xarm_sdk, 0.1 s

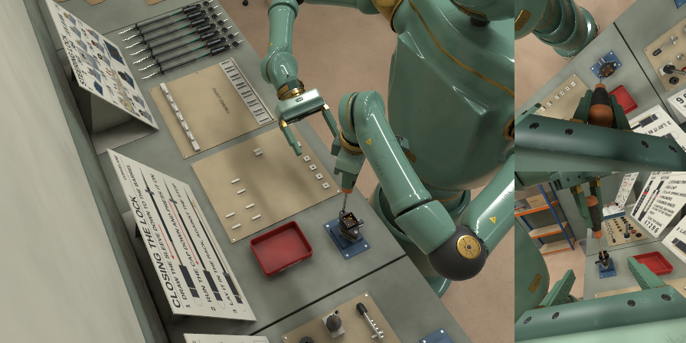R 379 -83 992, 1 93 -36, 100 -1 1, 95. L 383 58 1028, 0 0 -100, 79 61 1, 29. Base. Camera 793 515 1919, -22 -52 -82, -89 45 -5
right.set_servo_cartesian([379.0, -82.6, 991.9, 178.0, -69.1, 91.3])
right.set_gripper_position(736)
left.set_servo_cartesian([383.4, 58.3, 1028.0, 179.7, -0.1, 127.9])
left.set_gripper_position(223)
base.move(0.0, 0.0, 0.0)

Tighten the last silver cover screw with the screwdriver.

right.set_servo_cartesian([379.0, -82.5, 991.7, 178.1, -69.1, 91.3])
left.set_servo_cartesian([383.5, 57.4, 1034.5, 180.2, 0.1, 123.4])
left.set_gripper_position(0)
